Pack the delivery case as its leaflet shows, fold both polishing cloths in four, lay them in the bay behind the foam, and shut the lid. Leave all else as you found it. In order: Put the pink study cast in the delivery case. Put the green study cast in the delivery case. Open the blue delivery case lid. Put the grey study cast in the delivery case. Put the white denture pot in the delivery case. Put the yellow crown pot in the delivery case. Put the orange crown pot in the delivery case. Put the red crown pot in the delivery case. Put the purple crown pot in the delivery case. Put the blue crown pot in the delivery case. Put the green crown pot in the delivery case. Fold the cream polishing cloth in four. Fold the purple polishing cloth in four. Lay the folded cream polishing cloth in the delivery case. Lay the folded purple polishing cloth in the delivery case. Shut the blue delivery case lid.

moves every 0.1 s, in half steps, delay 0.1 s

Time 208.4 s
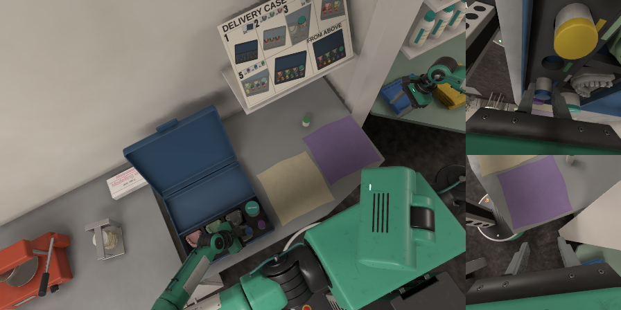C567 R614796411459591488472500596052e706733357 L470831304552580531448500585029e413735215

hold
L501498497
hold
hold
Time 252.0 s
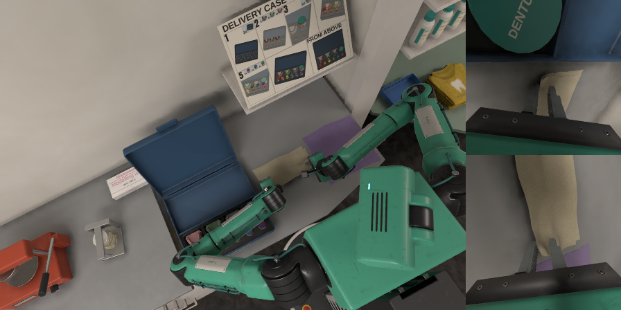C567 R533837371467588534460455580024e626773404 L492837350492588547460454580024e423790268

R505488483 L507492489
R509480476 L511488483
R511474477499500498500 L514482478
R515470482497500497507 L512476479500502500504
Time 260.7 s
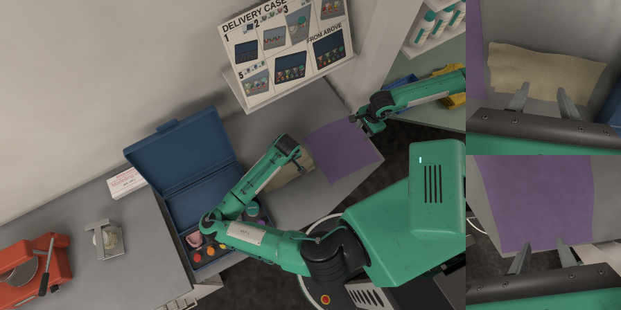C567 R587824400487599494456500590046e684751414 L509830371498600504410500455051e448783300

L498538494497500499500
L499532496
L499522498500500500504
hold
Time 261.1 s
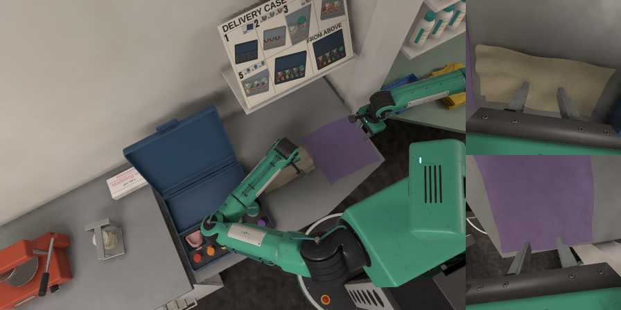C567 R587824400487599494456500590046e684751414 L508838370498600503410500455051e449786298

L501502497500500500497
hold
L499498498
hold
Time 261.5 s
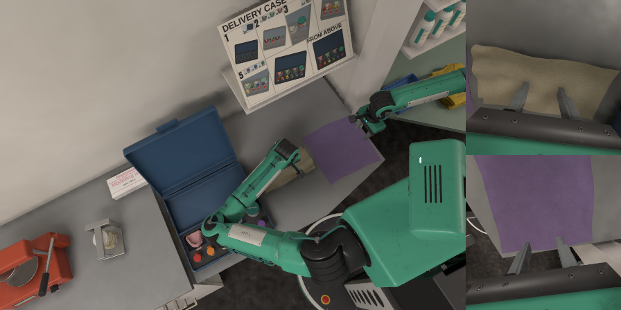C567 R587824400487599494456500590046e684751414 L508839370498600503410500455052e449787298

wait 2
L501500497
L501502497
L501504497
L499504498
L499504498500500500494
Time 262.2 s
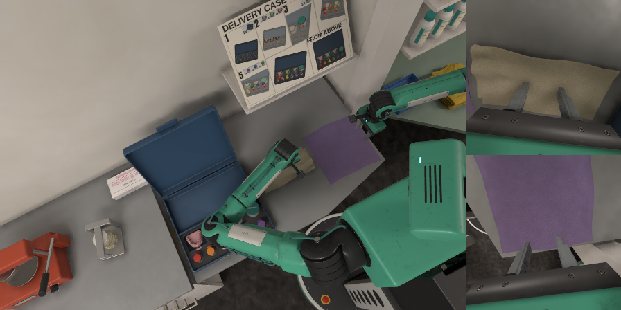C567 R587824400487599494456500590046e684751414 L508840370498600503410500455052e449787297

hold
hold
hold
L501500497500500500493
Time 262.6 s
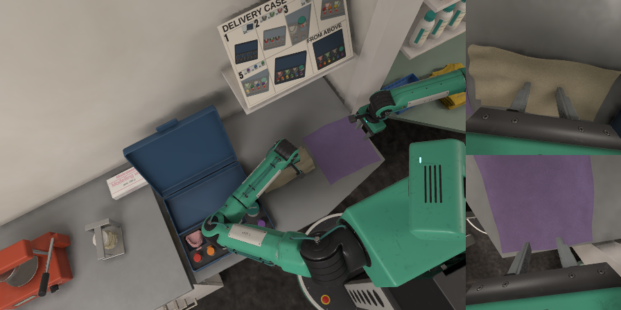C567 R587824400487599494456500590046e684751414 L508840370498600503410500455046e449787297

hold
L499500498
L500502500
L499504498502500499494
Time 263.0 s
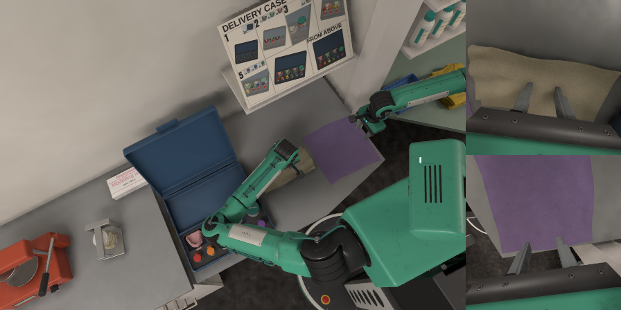C567 R587824400487599494456500590046e684751414 L508841370498600503410500455039e449787297

hold
L501504497
hold
hold
hold
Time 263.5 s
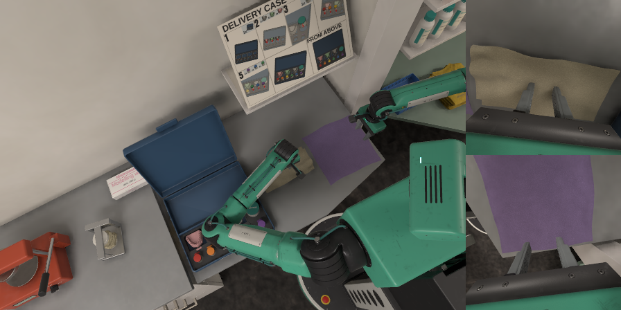C567 R587824400487599494456500590046e684751414 L508841370498600503410500455033e449787297

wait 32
L501506497
hold
L501504497
hold
hold
hold
hold
hold
hold
hold
hold
hold
L501504497500500500490
L501504497500500500490
hold
hold
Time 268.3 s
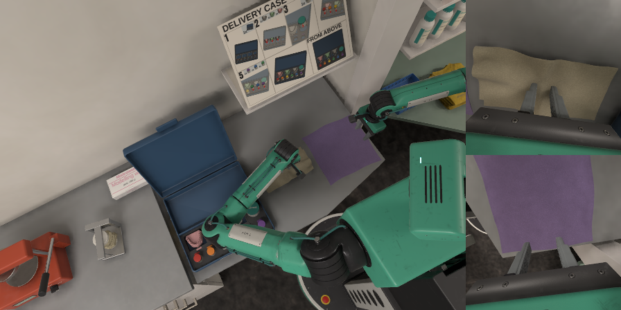C567 R587824400487599494456500590046e684751414 L508841370498600503410500455024e449787297

L499504498500500500495
hold
hold
hold
L499506498500500500492
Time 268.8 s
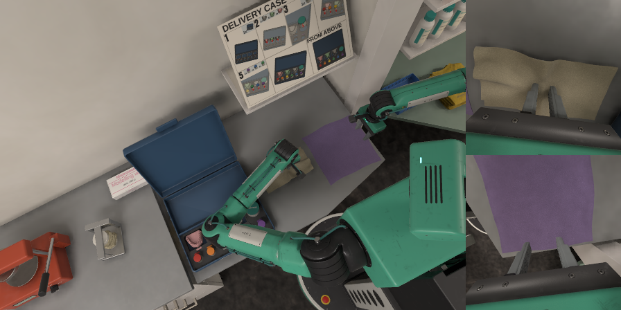C567 R587824400487599494456500590046e684751414 L508841370499600503410500456019e449787297

hold
L499504498
hold
L499504498500500500495
hold
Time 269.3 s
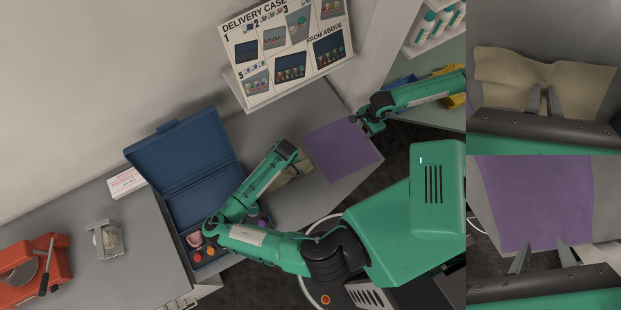C567 R587824400487599494456500590046e684751414 L508841370499600503410500456006e449787297

hold
hold
L501504496500500500495
hold
hold
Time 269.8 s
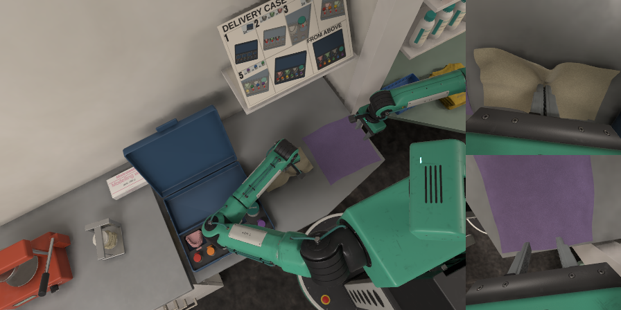C567 R587824400487599494456500590046e684751414 L508841370499600503410500455002e449787297

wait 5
L499498498
L501492497
L501484497
L501476497
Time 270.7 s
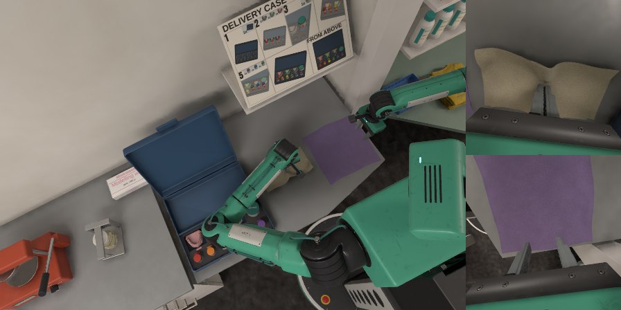C567 R586824400488599494456500590046e684751414 L508839370499600503410500456002e449787297

L499474498
L499474498
L501480497
L501486497501502502500
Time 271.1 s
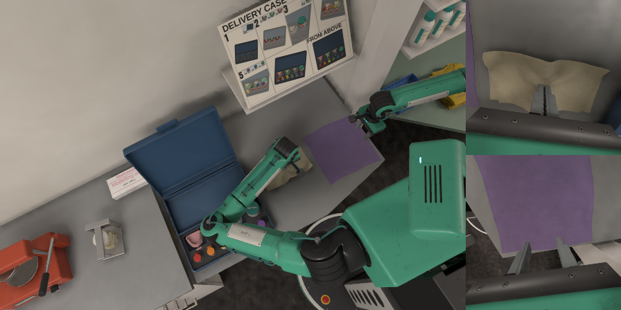C567 R587824400487599494456500590046e684751414 L508834370499600503410500456002e448786298

hold
hold
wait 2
L500504500
L500510500
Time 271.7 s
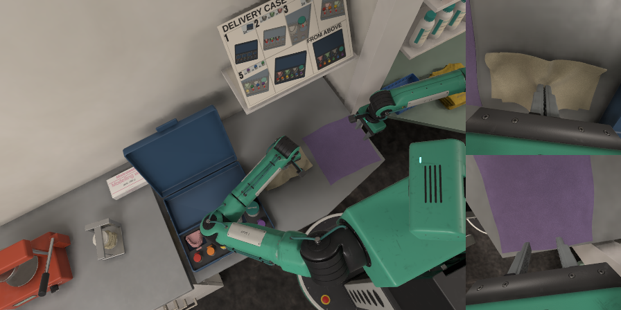C567 R587824400487599494456500590046e684751414 L508834370498600503410499456002e448785298

L501516497
L499520498
L499522498
L499522498502498499500
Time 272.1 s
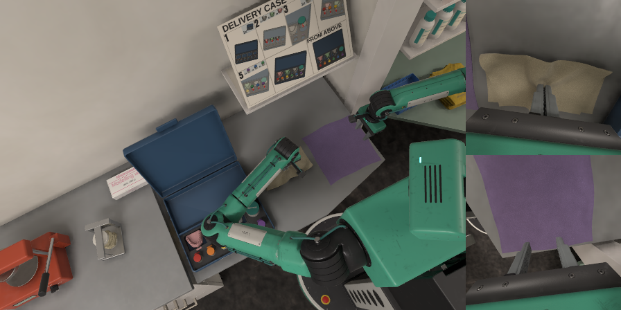C567 R587824400487599494456500590046e684751414 L508838370498600503410499456002e449787298

L499516498
L499510498500500500515
L500504500
hold
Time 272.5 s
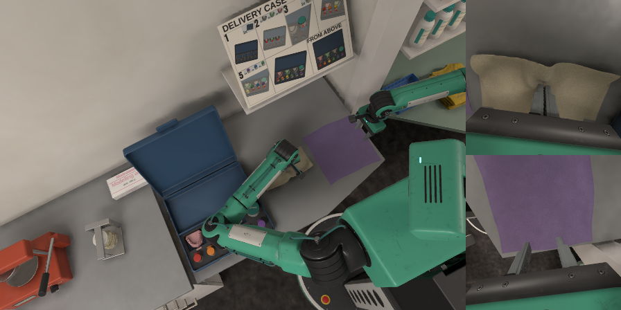C567 R587824400487599494456500590046e684751414 L508841370498600503410500456005e449788297

hold
L499504498500500500518
hold
hold
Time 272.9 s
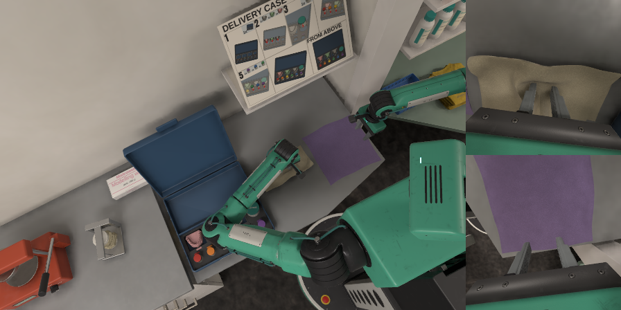C567 R587824400487599494456500590046e684751414 L508841370498600503410500456033e450788297

hold
L499502498500500500517
hold
hold
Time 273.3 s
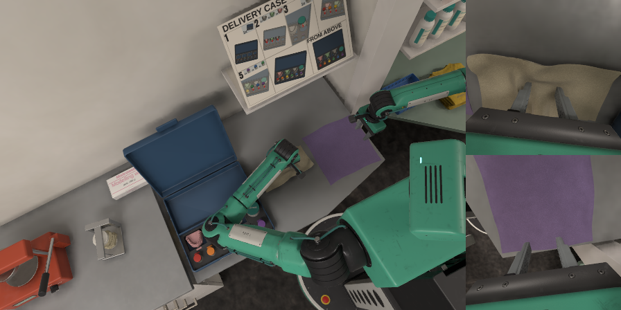C567 R587824400487599494456500590046e684751414 L508841371498600503410500456050e450788297

hold
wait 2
L499484496
L496468495
L489466493
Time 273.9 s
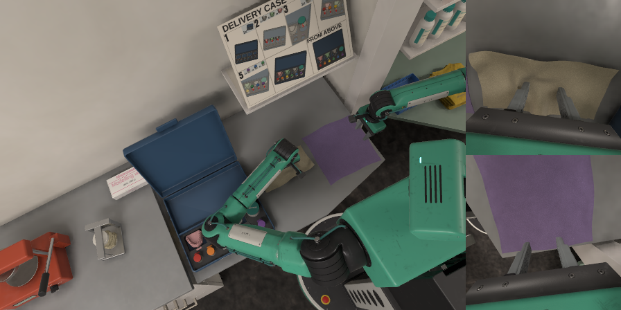C567 R587824400487599494456500590046e684751414 L508838370498600503410500456050e449787297

L483470489500500500503
L471478483500500500503
L457484475500500500496
L445488468e470468451
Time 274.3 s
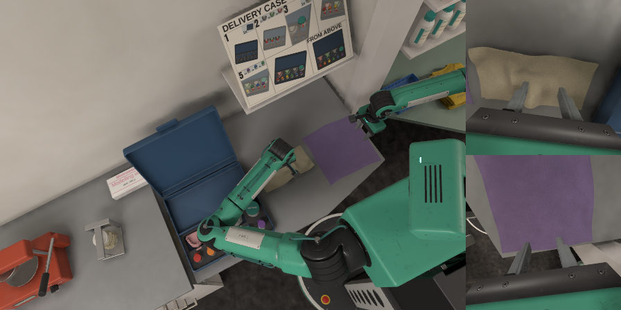C567 R587824400487599494456500590046e684751414 L502833368498600503410500456053e446784294

L436490467e468464445
L443494471e477470451
L459498478
L479498488
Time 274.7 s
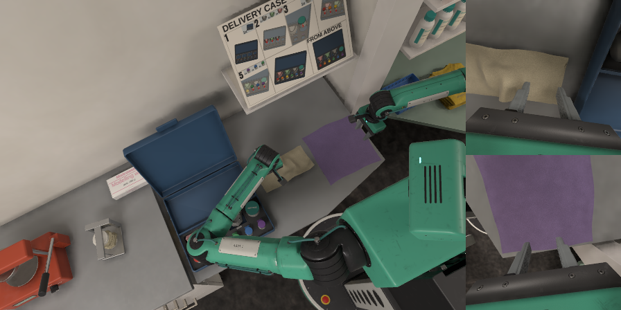C567 R586824400487599494456500590046e684751414 L489831361499600503410500456048e439776281

L494498496
hold
hold
L497508497500500500504
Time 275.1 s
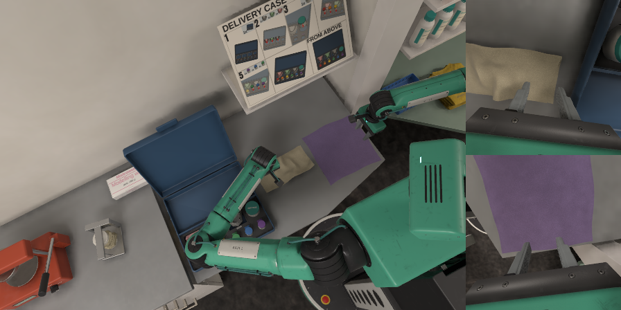C567 R587824400488599494456500590046e684751414 L488831361498600503410500456048e439775280

L492518494
L490526495497500499500
L492532496
L497528497
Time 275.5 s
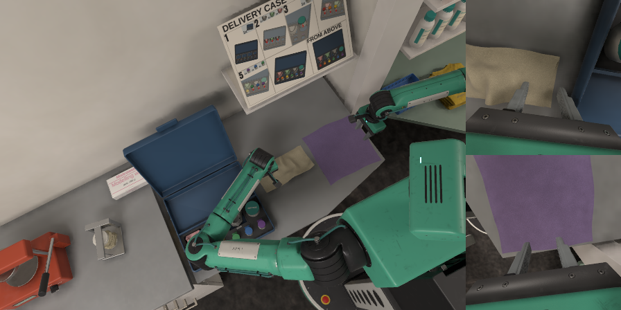C567 R586824400488599494456500590046e684751414 L486836360499600502410500456052e439776279

L499520498
hold
hold
hold
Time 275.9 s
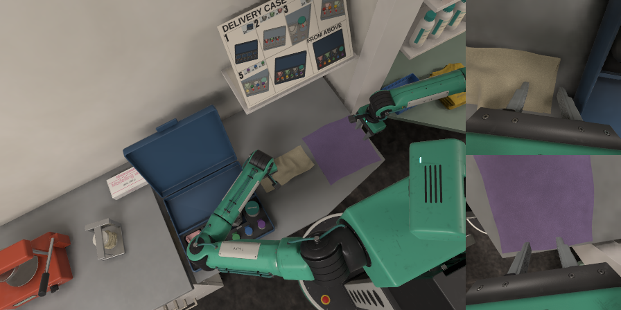C567 R586824400488599494456500590046e684751414 L486840360499600502410500456052e440778278

hold
L501500497
L501502497
L501504497
L502504499
L502504499500500500495
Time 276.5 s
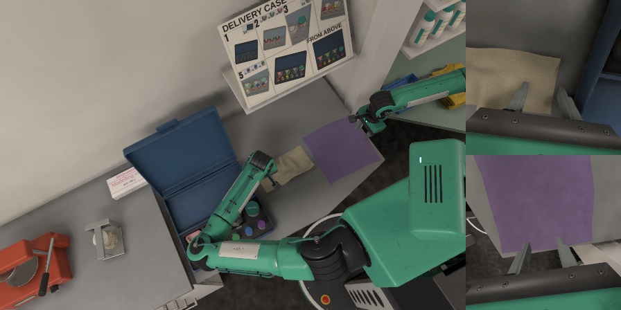C567 R586824400488599494456500590046e684751414 L486841360499600502410500456052e440778278

L502506499
L502506499500500500490
L502506499
L502504499498500501494
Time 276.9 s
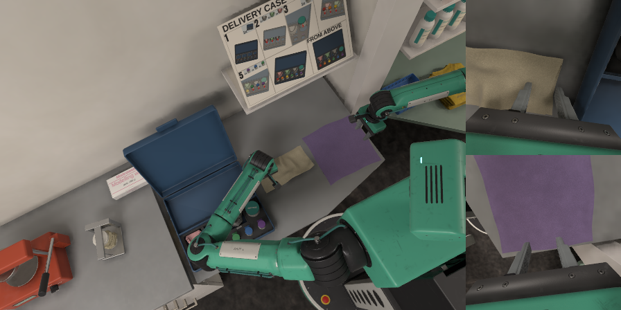C567 R587824400487599494456500590046e684751414 L486841360500600502410501456042e440778278

L502504499
L502506499501500502496
hold
L502504499501500502495
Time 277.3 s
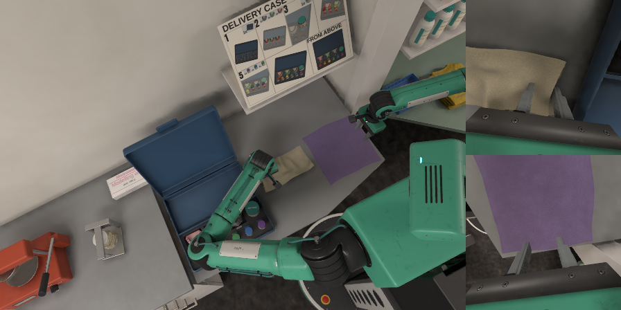C567 R587824400487599494456500590046e684751414 L487841360500600502410501456032e440779279

L504504499
L504506499498500501496
hold
L502504499501500502495
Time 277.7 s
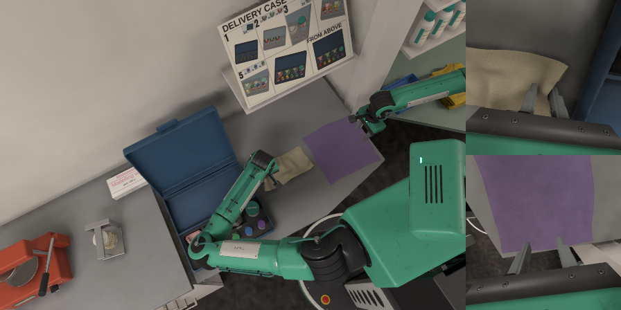C567 R587824400487599494456500590046e684751414 L487841361500600502410501456023e441779280

L504504499
L504504499500498500495
L504506499
L504506499500500500496
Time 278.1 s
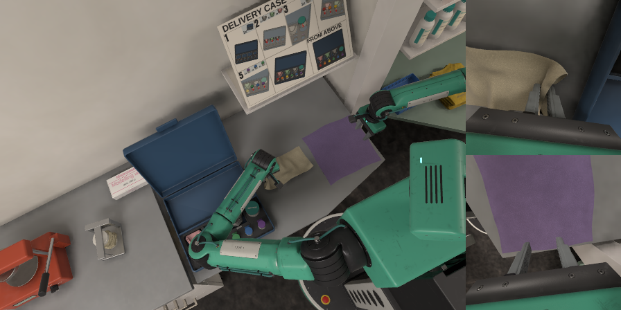C567 R587824400487599494456500590046e684751414 L488841361500600502410501455014e441779280

L504504501
L504504501498500501495
L506506500
hold
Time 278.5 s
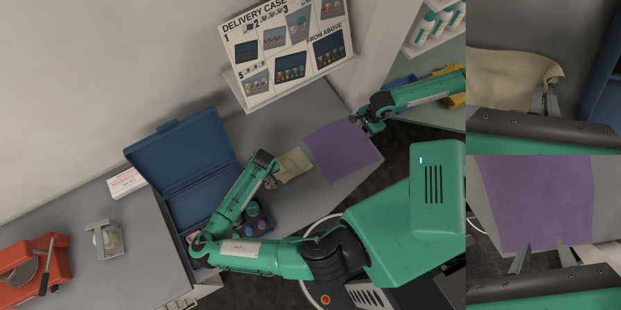C567 R586824400487599494456500590046e684751414 L488841361499600502410500456005e441779281

L504504499
L504504499
L504504499
hold
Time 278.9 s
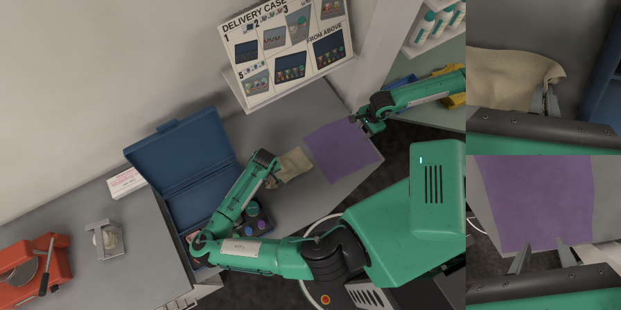C567 R586824400487599494456500590046e684751414 L489841362499600501410500456005e441780281

hold
L501506497
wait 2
L503498497
L503488497
L504478499
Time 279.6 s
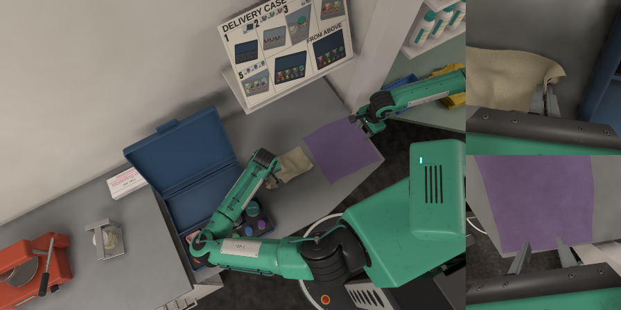C567 R587824400487599494456500590046e684751414 L489841362499600501410500456004e441780281

L504470499
L504468499
L502468499
L503474501
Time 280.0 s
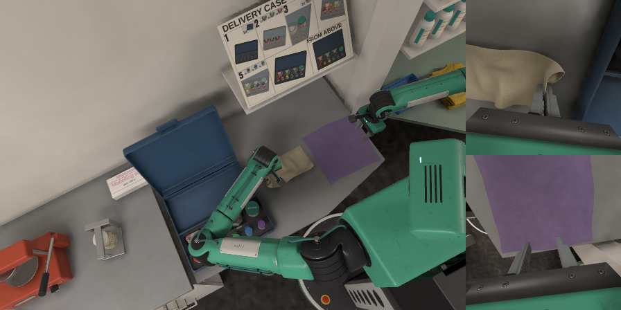C567 R587824400487599494456500590046e684751414 L490835362499600501410500456004e441778282

L502482499
hold
L501496497
hold
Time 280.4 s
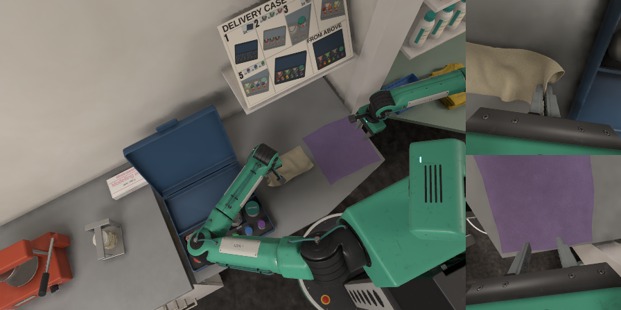C567 R586824400488599494456500590046e684751414 L490831362499600501410500456004e440777283

hold
hold
L502498499504502494500
L502496499509502489500
L501494497509500482500
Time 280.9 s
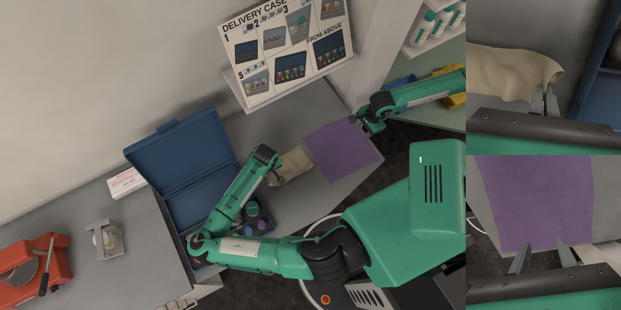C567 R587824400487599494456500590046e684751414 L490831362501600503410502456004e440777282

L499492498512498479500
L499492498513500476500
L501492497511500477500
L501492497511500477500
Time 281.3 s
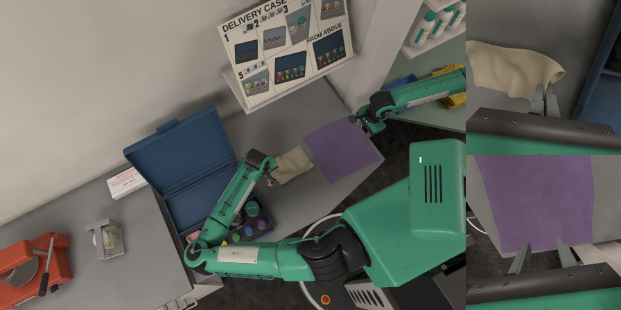C567 R586824400487599494456500590046e684751414 L490830362519598512412522457004e438775271

L502490499513500476500
L500490500513500476500
L501492497510500475500
L501492497510500475500
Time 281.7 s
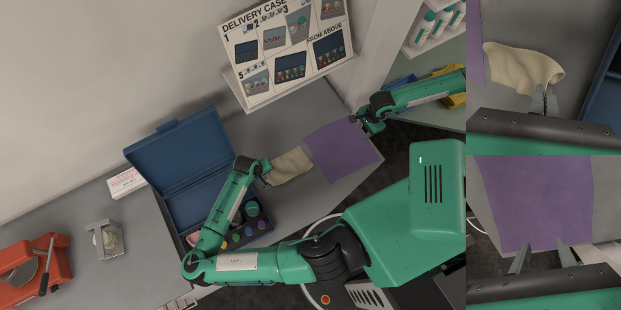C567 R586824400487599494456500590046e684751414 L490828362534592519417539459004e437773265

L499490498512500479500
L500492500509500484500
L502494499506500487500
L502496499504500492500
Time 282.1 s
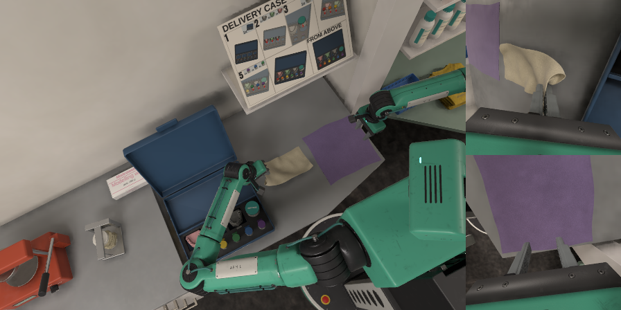C567 R586824400488599494456500590046e684751414 L490827362548584526425554463004e437772259

hold
hold
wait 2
L503498497
hold
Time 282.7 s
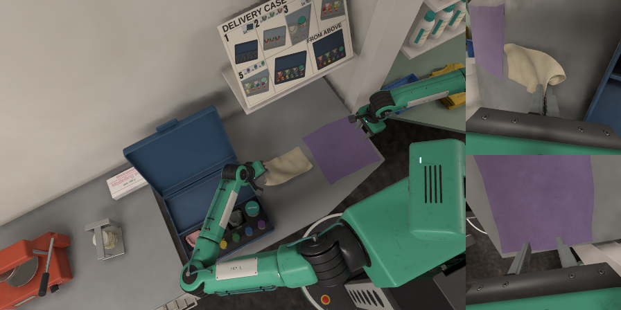C567 R586824400488599494456500590046e684751414 L490826362551582527427558464004e437771258

L504498499
hold
hold
hold
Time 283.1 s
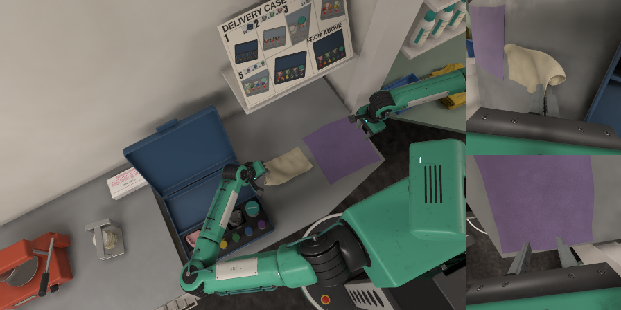C567 R586824400488599494456500590046e684751414 L490826362551582527427557464004e437771258

hold
L504494501
L509488501
L512482504
L515478506
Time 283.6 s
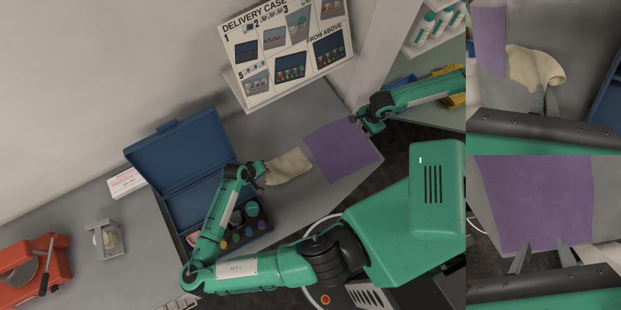C567 R586824400488599494456500590046e684751414 L492825362551582527427557464004e437772259

L517478505
L515478506
L515478506
L517478505
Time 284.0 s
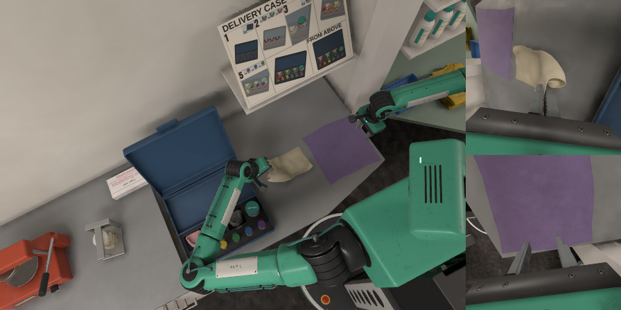C567 R586824400488599494456500590046e684751414 L494821364550582527427557464004e437772260

L514482504
L510486503
hold
hold
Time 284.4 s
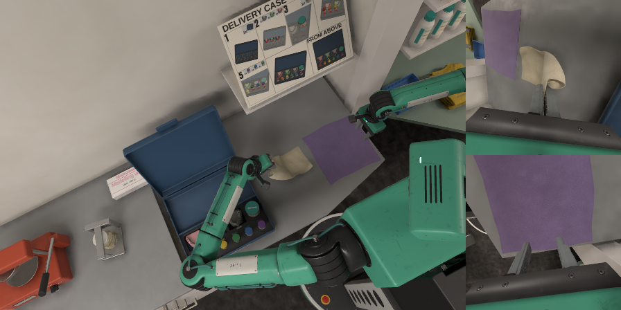C567 R586824400488599494456500590046e684751414 L497817365550582527426557464004e437772262

hold
hold
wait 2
L494498496
L487498492
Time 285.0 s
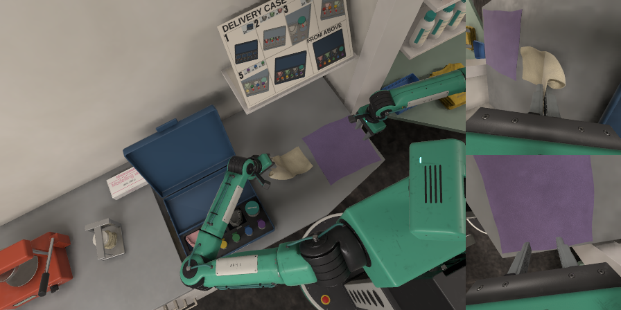C567 R586824400488599494456500590046e684751414 L496817365551582527427557464004e437772262

L479500488499500503500
L474500486
L472500486499500503500
L474500486499500503500
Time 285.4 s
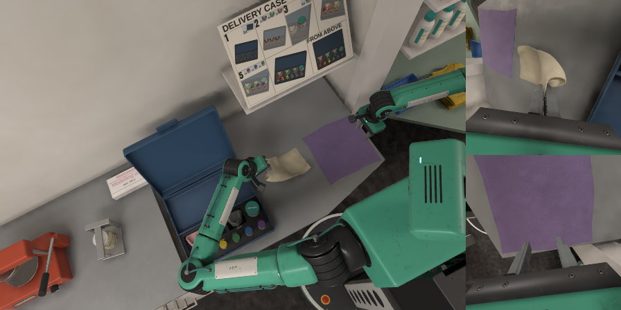C567 R586824400488599494456500590046e684751414 L491817362549583527426556463004e436769259

L474498486499500503500
L474498486499500503500
L474500486499500503500
L475500488499500503500
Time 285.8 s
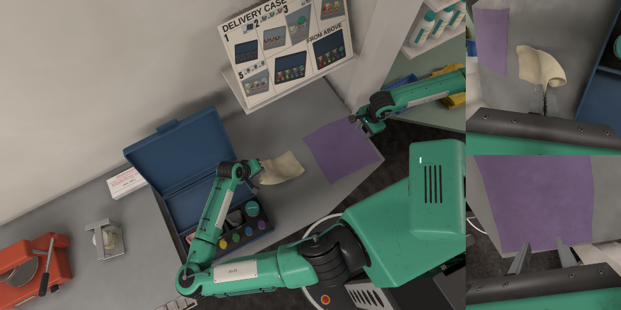C567 R586824400488599494456500590046e684751414 L485817360548584526425555463004e436767256

L480500490499500503500
L487500492
L495498493
L501498496
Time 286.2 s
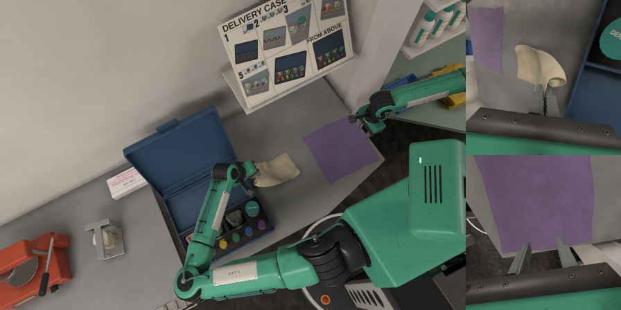C567 R586824400488599494456500590046e684751414 L481818358547585525424553462004e435764253

hold
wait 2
L507500502498500505500
L514500504496500512500
L517500507493500517500e497508533
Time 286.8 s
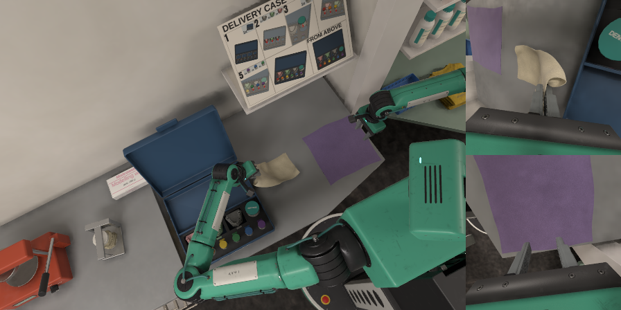C567 R586824400488599494456500590046e684751414 L482818358545586524423551462004e435765255

L520502510492500520500
L523502511492500520500
L523502511492500520500
L524504509492500520500
